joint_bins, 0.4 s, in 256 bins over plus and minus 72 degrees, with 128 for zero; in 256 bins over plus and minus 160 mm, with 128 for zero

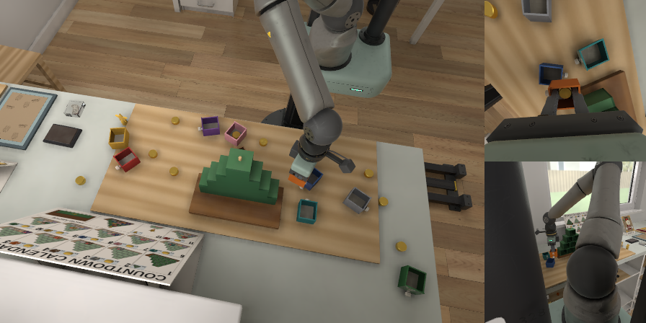R joints 54 48 64 116 -56 54 -28, 492 -40 89, 0 0 -100, 93 -36 0, 27. Torso joints 474. Base. Camera 858 -149 819, -45 -7 -89, -18 98 2

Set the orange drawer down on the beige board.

147 130 129 144 115 121 100 70 128 128 128 128
